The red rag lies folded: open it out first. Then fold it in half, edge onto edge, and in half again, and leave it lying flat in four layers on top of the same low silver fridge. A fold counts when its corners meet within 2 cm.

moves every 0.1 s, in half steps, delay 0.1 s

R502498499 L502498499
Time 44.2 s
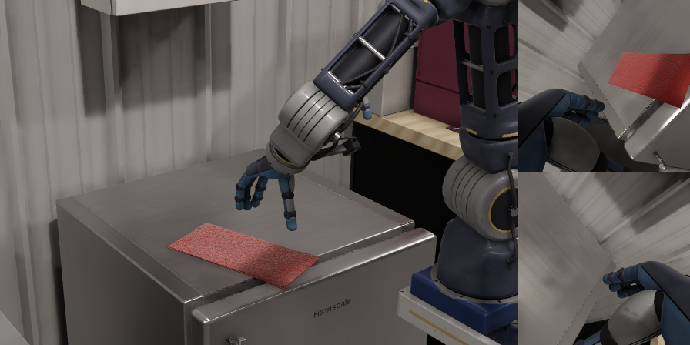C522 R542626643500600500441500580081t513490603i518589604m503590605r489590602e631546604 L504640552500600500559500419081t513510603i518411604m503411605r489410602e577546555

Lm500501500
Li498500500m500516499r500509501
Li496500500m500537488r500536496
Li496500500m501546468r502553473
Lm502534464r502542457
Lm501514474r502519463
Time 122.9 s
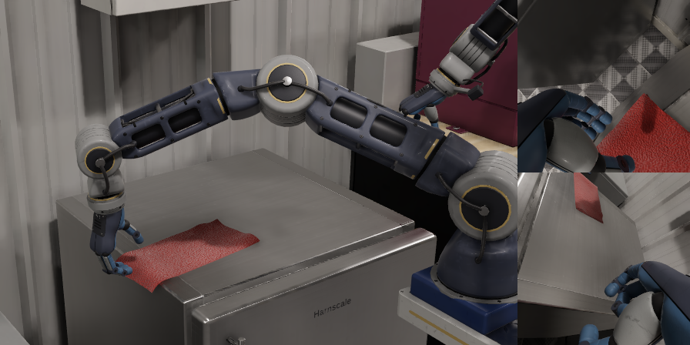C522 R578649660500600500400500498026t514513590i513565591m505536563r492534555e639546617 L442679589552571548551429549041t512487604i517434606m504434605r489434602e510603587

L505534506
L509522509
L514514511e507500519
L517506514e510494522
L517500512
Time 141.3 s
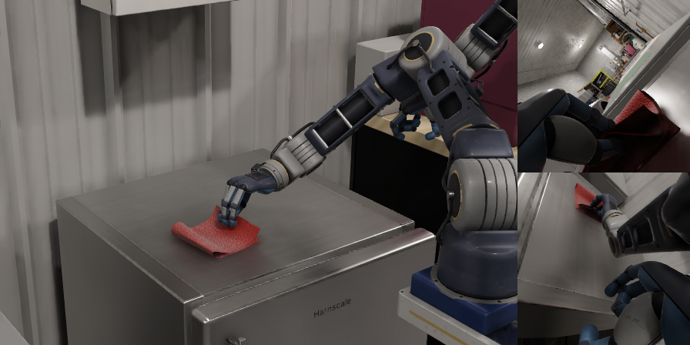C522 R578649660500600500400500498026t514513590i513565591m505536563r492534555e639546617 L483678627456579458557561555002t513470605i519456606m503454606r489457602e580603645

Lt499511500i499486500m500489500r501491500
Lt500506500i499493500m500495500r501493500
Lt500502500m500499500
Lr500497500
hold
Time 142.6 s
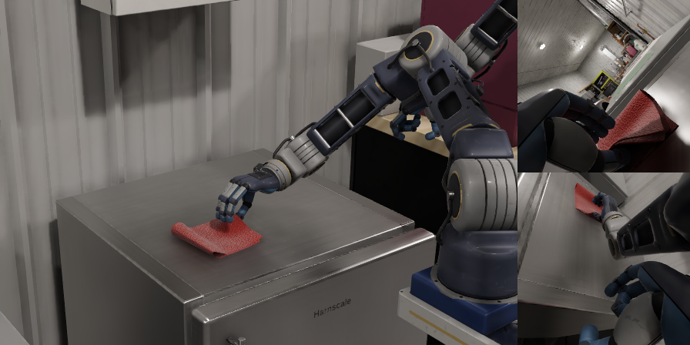C522 R578649660500600500400500498026t514513590i513565591m505536563r492534555e639546617 L485677629455579458557562554025t513480604i517442605m503442606r490442602e581602645

L518492516503500497500
L518484516504500494500
L518476516507500492500
L515462508512500488500
L508446503517500483500
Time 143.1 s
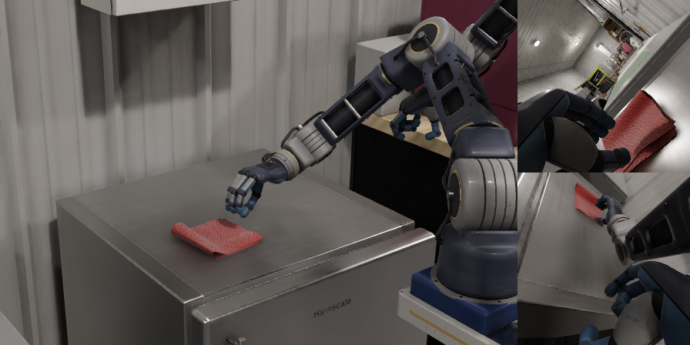C522 R578649660500600500400500498026t514513590i513565591m505536563r492534555e639546617 L490674634459583462560556557025t513480604i517442605m503442606r490442602e583593641

L498430496518500481500
L490422489518500481500
L490442489514500487500
L497474495
hold
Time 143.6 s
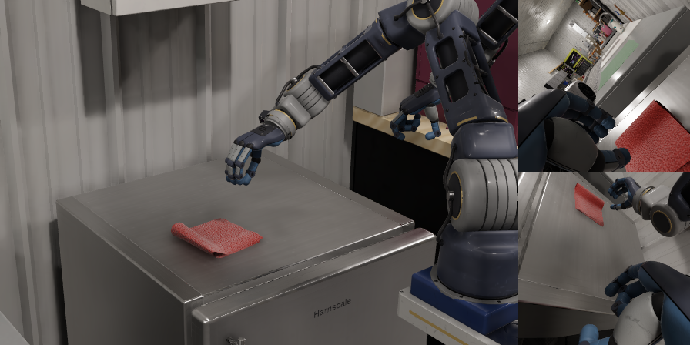C522 R578649660500600500400500498026t514513590i513565591m505536563r492534555e639546617 L490658633472593474567538564025t513479604i517442605m503442606r490442602e580576628

hold
L482506491510498489500
L465514481520498477500
L458516475524500476500
L459516477524502476500
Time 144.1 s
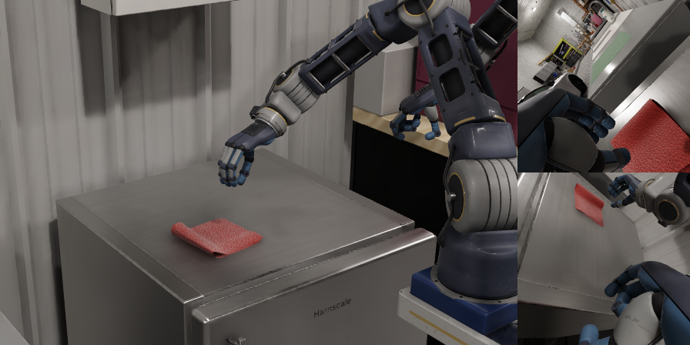C522 R578649660500600500400500498026t514513590i513565591m505536563r492534555e639546617 L485660631483597483570524567025t513479604i517442605m503442606r490442602e570573623

L459516479524500476500
L459518479524500476500
L459522479522500476500
L462526480519500480500
L466530485518500483500
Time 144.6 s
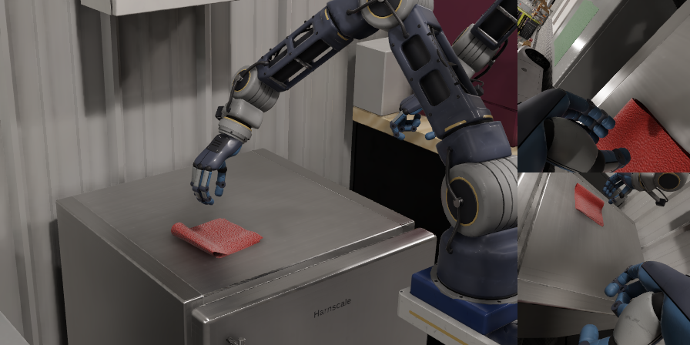C522 R578649660500600500400500498026t514513590i513565591m505536563r492534555e639546617 L474666626505600504572493569025t513479604i517442605m503442606r490442602e552572613

L471534485516500486500
L478532486511500490500
L484528490506500495500
L490524492
L493518490
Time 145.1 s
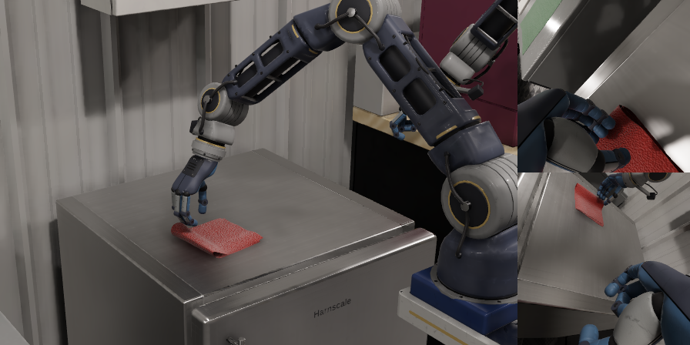C522 R578649660500600500400500498026t514513590i513565591m505536563r492534555e639546617 L468675623515598514571479568025t513479604i517442605m503442606r490442602e542576609

L494512492
L494512492
L494510492
L494506492
L494504492
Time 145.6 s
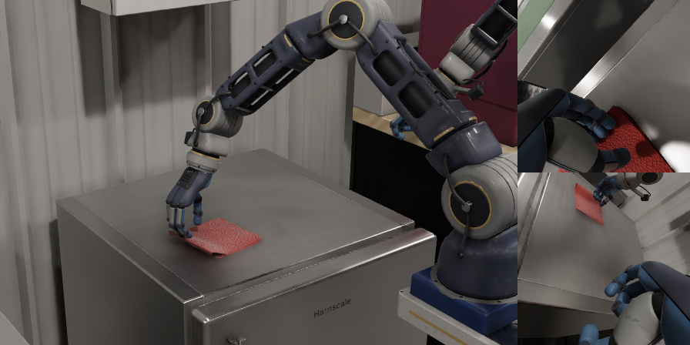C522 R578649660500600500400500498026t514513590i513565591m505536563r492534555e639546617 L465679621515598514571479568025t513479604i517442605m503442606r490442602e539578609

L494502492
L497500493
hold
hold
L502498499
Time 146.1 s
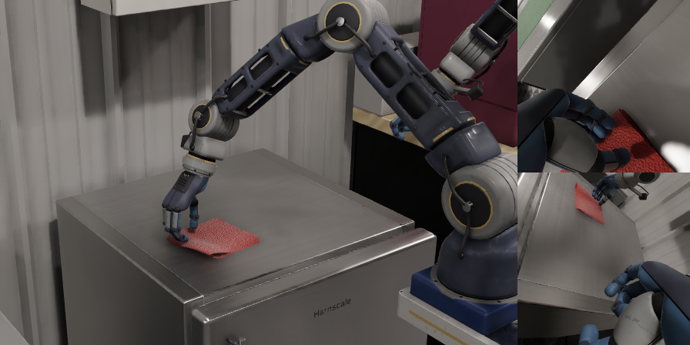C522 R578649660500600500400500498026t514513590i513565591m505536563r492534555e639546617 L464680620515598514571479568025t513479604i517442605m503442606r490442602e538578609

hold
L502500499
L502504499
L502504499
L502502499
L502502499
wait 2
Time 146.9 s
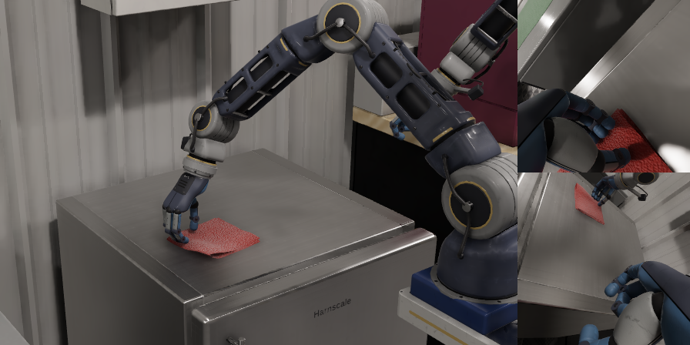C522 R578649660500600500400500498026t514513590i513565591m505536563r492534555e639546617 L464681620515598514571479568024t513479604i517443605m503442605r490442602e538579609

L507486492499502498500
L517476483m500500499
L529476471
L540482462
L541492459m500500501
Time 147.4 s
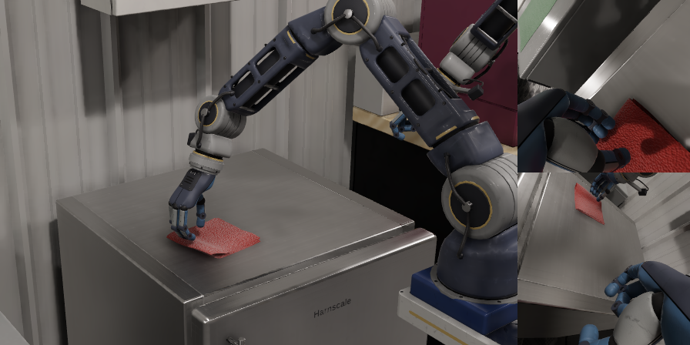C522 R578649660500600500400500498026t514513590i513565591m505536563r492534555e639546617 L470676614516598514571479567024t513479604i517442605m503442605r490442602e543573606

L539502460m500500501
L528514469
L516520482
L507514490
hold
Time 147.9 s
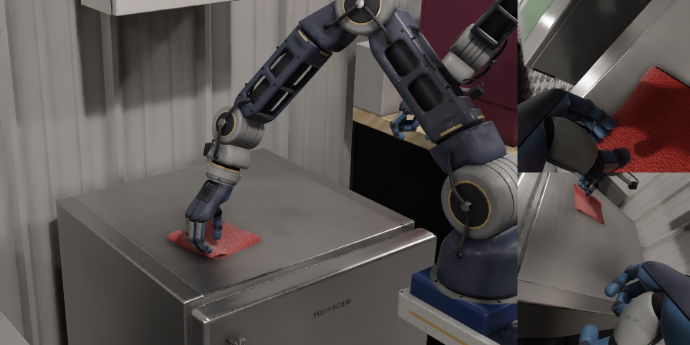C522 R578649660500600500400500498026t514513590i513565591m505536563r492534555e639546617 L476680608516598514571479567024t513479604i517442605m503442605r490442602e545571605

hold
hold
hold
L502500499
L502502499
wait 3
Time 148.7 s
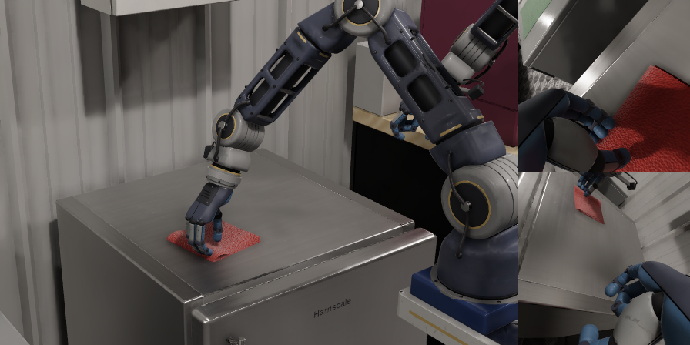C522 R578649660500600500400500498026t514513590i513565591m505536563r492534555e639546617 L476680608516598514571479567024t513479604i517442605m503442605r490442602e545571605

L502478499t500503500i500497500m500496500r500497500
L503458503501500502500t500505500i500494500m500493499r500494500
L510442511496500506500t500512500i500488500m500487500r500489500
L516434519490500511500m500490500r500490500
L525428530482500519500
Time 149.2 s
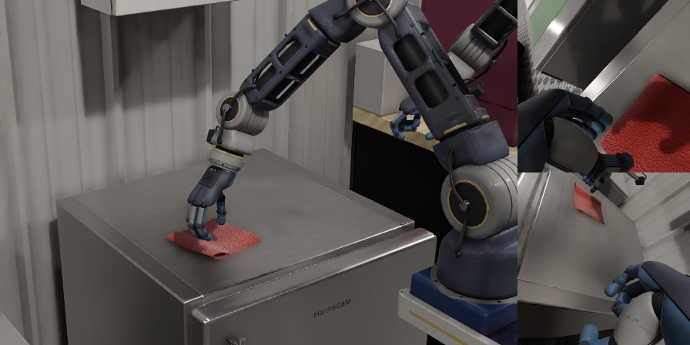C522 R578649660500600500400500498026t514513590i513565591m505536563r492534555e639546617 L478669610511599510572485568045t512489605i517432605m503431605r490432603e553566605

L534426539478500524500t500504500i500497500r500496500
L541430551476500524500t500506500i500494500m500495500r500494500
L547438558476500524500
L551446562477500526500
L550456561478500524500e562510533
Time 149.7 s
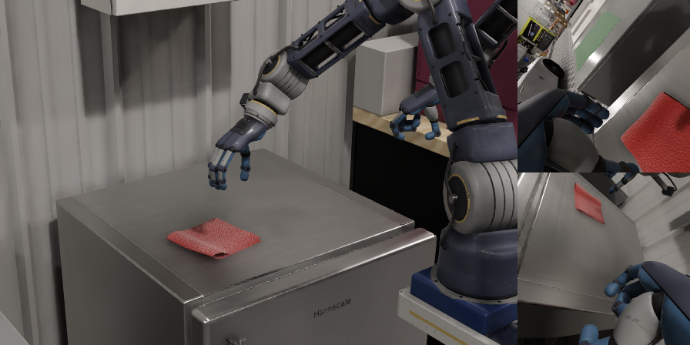C522 R578649660500600500400500498026t514513590i513565591m505536563r492534555e639546617 L488651624488599489572517568059t512496604i518425605m503425605r490425603e575564614

L533474538485500516500
hold
hold
R499498498
hold
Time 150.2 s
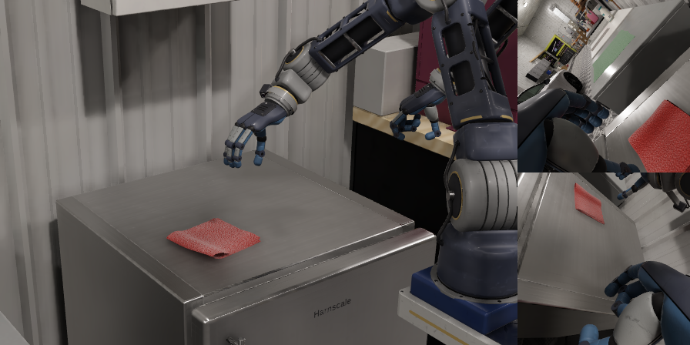C522 R578649660500600500400500498026t514513590i513565591m505536563r492534555e639546617 L492648629481597483570526566059t512497604i518425605m503425605r490424602e580565617

hold
hold
hold
hold
hold
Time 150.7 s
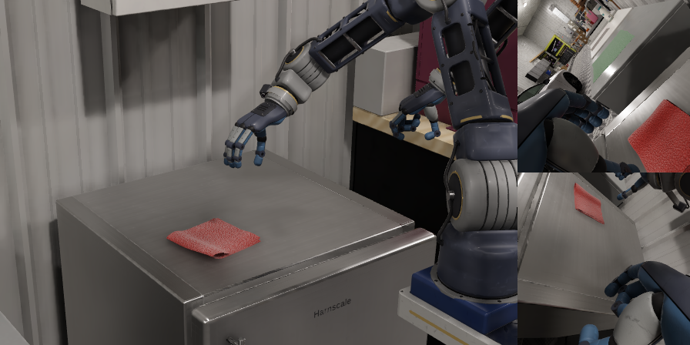C522 R578649660500600500400500498026t514513590i513565591m505536563r492534555e639546617 L492648629481597483570526566059t512497604i518425605m503425605r490424602e580565617

done
